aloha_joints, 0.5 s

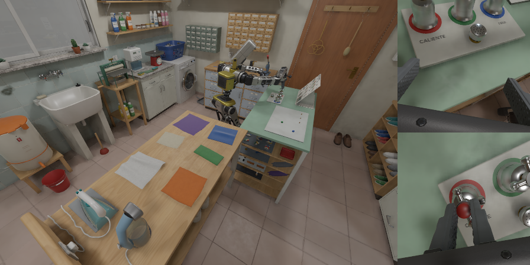R joints 86 31 -77 57 -114 101 100, 594 -312 969, 6 -25 -97, -98 -21 0, 18. L joints 84 5 -92 56 -49 54 115, 519 -142 952, -11 -77 -63, -99 14 0, 110. Torso joints 392. Base. Camera -1332 -1322 1797, 44 64 -63, 83 -56 1
[1.464, 0.086, -1.610, 0.970, -0.849, 0.944, 2.012, 1.00, 1.507, 0.546, -1.338, 0.991, -1.988, 1.755, 1.744, 0.16, 0.392, 0.000, 0.000, 0.000]

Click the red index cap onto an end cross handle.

[1.463, 0.081, -1.610, 0.961, -0.847, 0.948, 2.010, 1.00, 1.496, 0.544, -1.342, 0.983, -1.990, 1.744, 1.742, 0.09, 0.392, 0.000, 0.000, 0.000]
